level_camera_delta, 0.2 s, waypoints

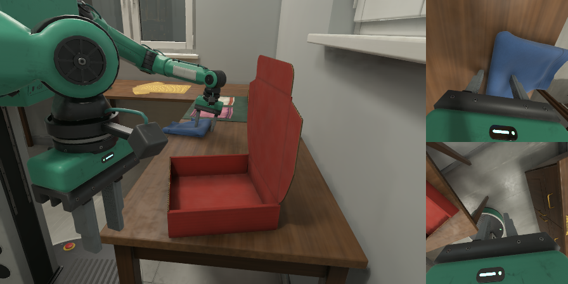R -132 234 266, 0 100 0, -35 0 -94, 30. L -30 384 1092, -20 98 4, -97 -21 16, 61. Base. Camera 404, 1 39 92, 100 -2 0

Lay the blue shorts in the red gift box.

L499503500500500500501 B500500500
